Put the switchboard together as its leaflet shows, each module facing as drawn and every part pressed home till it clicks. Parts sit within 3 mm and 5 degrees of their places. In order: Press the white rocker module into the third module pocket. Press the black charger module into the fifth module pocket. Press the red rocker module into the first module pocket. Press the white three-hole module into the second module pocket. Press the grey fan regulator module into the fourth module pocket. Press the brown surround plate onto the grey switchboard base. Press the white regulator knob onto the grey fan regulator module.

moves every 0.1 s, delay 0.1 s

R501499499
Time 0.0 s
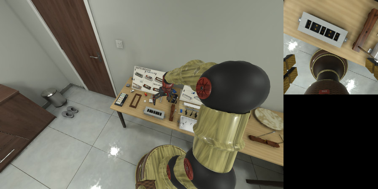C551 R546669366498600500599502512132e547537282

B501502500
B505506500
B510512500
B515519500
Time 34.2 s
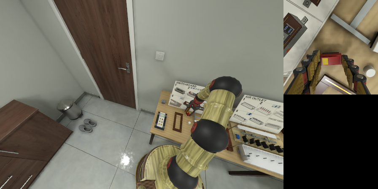C551 R629730374499600502530502405044e593578320

R500463481500510500500
R501470467500512500500
R502482454499513500500
R503491448499513500500
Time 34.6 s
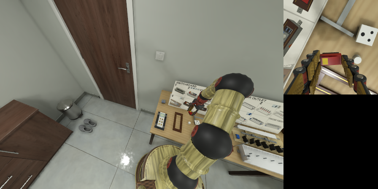C551 R630716364500600502517502401044e591565308

R503493448499512500500
R503495448499512500500
R503495448499513500500
R503496448499513500500
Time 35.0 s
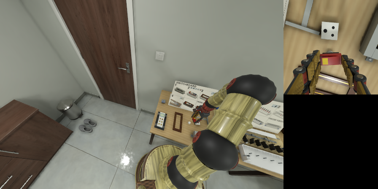C551 R631714345500600502501502400044e591560300

R504497449499512500500
R504500451499512500500
R504502455499512500500
R502506464499513500500
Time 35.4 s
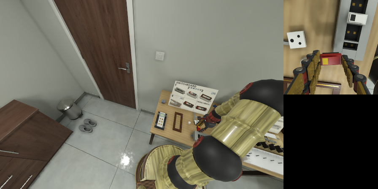C551 R633714322500600502480502402044e593555287

R500509474499512499500
R500510486499507499500
R499509495
R499505498
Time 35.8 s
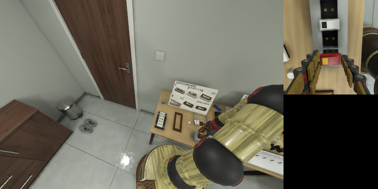C551 R633718313501600502467502406044e595557286

R499501499
hold
hold
R500499499
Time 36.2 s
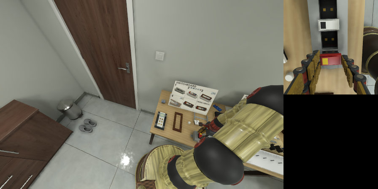C551 R633719313501600501467502406044e595557286

R501500500
R501501501
R501502500
R500503499
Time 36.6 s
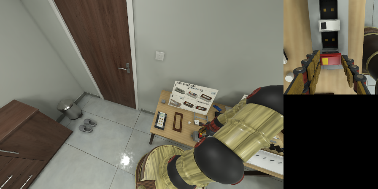C551 R634720314501600501467501406044e596558286

R499503499
R499503499
R499504499
R499505499
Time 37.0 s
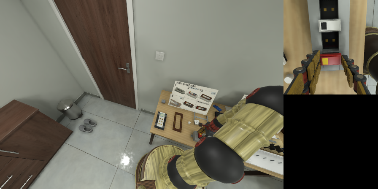C551 R634722314501600501467502406044e598559287

R499504499
R499504499
R499505500
R500506500
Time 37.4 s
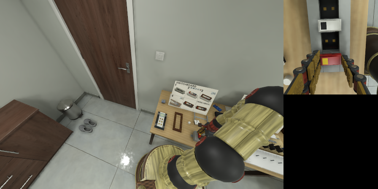C551 R634723314501600501467502406044e599561288

R500507500
R500507500
hold
R499504499
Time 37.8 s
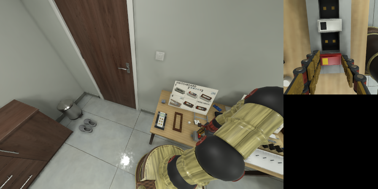C551 R634725314500600501467501406044e600561289

R499502499
R499501499
R499499499
R499498499
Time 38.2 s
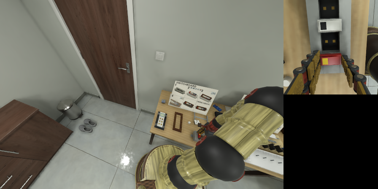C551 R634724314500600501467501406044e599561289

hold
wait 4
R500499499
hold
hold
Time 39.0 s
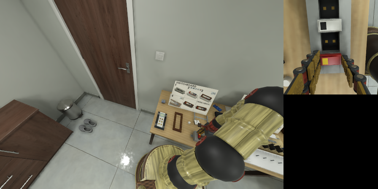C551 R634725314501600501467501406044e599561288

R499499499500500500515
R499499499500500500507
hold
hold
hold
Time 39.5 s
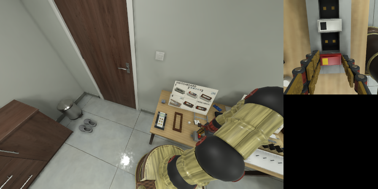C551 R634725314500600501467501406051e599561288

hold
R499498499501500500505
Re509497508
hold
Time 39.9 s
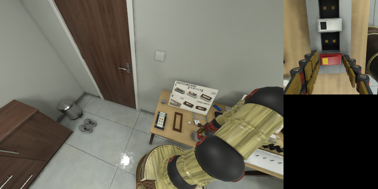C551 R634724314500600502467502406051e600561289

hold
R499499499
Re504499506
R499494500
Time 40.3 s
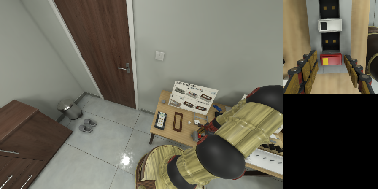C551 R634725314500600502467502406056e600560289

R500485502
R502479511500499499511
R507480525500495499500
R512484541500492500500
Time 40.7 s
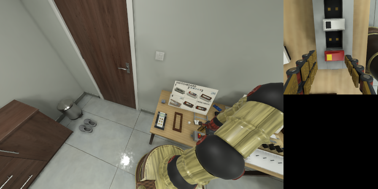C551 R634719317501600502468502405062e598557289

R516489552500492501500
R516493553500492501500
R514495547500492500500
R510498537501492499500
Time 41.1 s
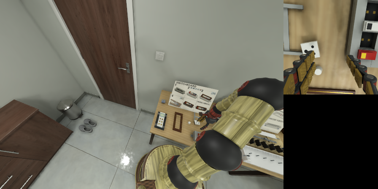C551 R641715340500600501482501402067e598561299

R507504527501492500500
R505508516501493500500
R503509506
R500507500
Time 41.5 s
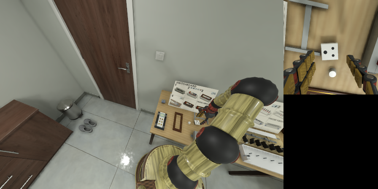C551 R644718348500600501491501400067e600565303

hold
hold
hold
R499507499
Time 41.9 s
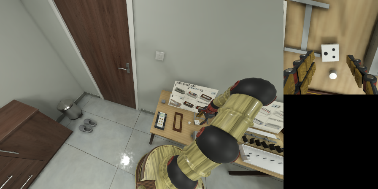C551 R644719349500600502491502400067e601567304

R499516500
R499520500
R500518500500500500474
R500515499
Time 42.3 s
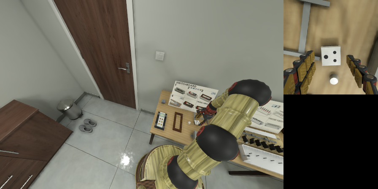C551 R644728349500600501491501400067e603572307

R500510499
R499504499501500499500
hold
hold
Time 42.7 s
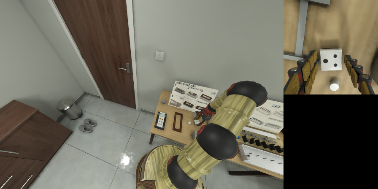C551 R644731349500600502491502400048e604574308

R500497499500500500485
R500498499
hold
hold
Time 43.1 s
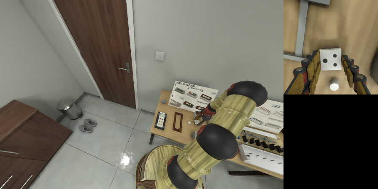C551 R644731349500600501491501400044e604574308

hold
hold
R499488499
R499477498
R499466492500503500500
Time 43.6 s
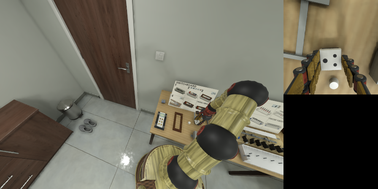C551 R644726349501600502491502400044e603571306

R498463482500506500500
R497467468500507500500
R497477457500506501500
R496486450500506501500
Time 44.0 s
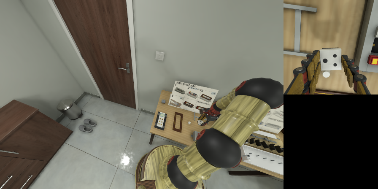C551 R644715339501600502483502401044e599562299

R496491449499507500500
R496495451499507500500
R496498456499506500500
R496504465499506500500
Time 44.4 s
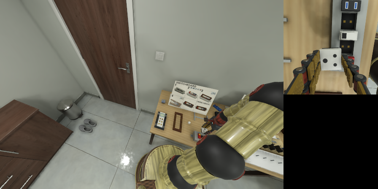C551 R642712317500600503472503404044e597555285

R498508475499506500500
R499511487499504500500
R499510496
R499505499
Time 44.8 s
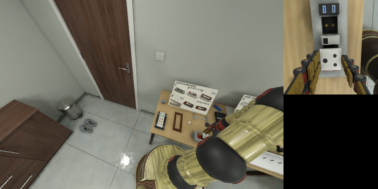C551 R642716311500600502467502406044e599556283

hold
hold
hold
hold
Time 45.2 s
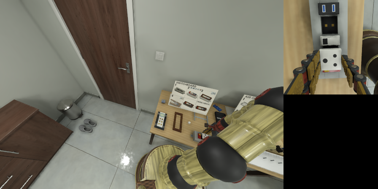C551 R642717311501600502467502406044e600557284

R500499499
R500500499500501500500
R500502499
R499503499
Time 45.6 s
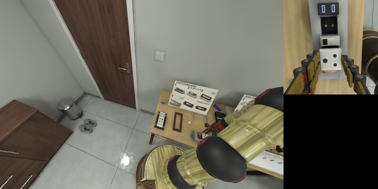C551 R642718311501600502466502406044e600557284

R499504499
R499504499
R499504499
R499503499
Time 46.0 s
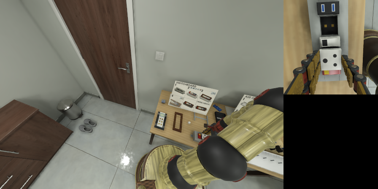C551 R642720311501600502466502406044e602559285

R499503499
R499504499
R499504499
R499504499
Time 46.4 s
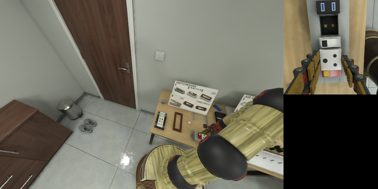C551 R642722311501600502466502406044e603560286

R499504499
R499504499
R499503499
R499503499
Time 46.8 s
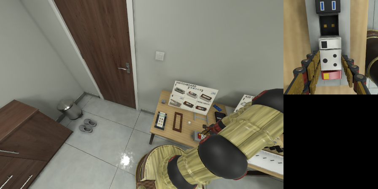C551 R642724311501600502466502406044e604562287

R499504499
R499506499
hold
hold
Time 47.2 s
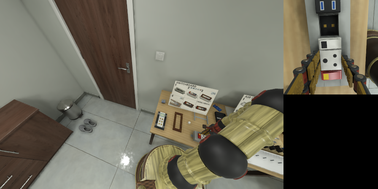C551 R643725311501600501466502406044e605562287

R499504499
R499503499
R499501499
R499500499
hold
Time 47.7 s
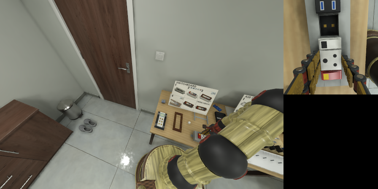C551 R642724311501600501466502406044e605562287

hold
R499498498
hold
hold
hold
